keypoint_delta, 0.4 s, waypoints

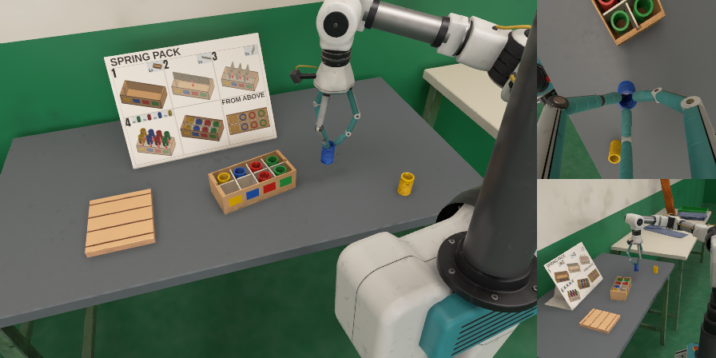R 125 577 773, 0 100 0, 54 0 84, 18, tips 0 -15 198, 14 8 199, -14 8 199. Base. Camera 713, -2 67 74, 100 3 0

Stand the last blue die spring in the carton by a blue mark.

R328501459506500513490500488t500509497i487493495m515492495 B500500500
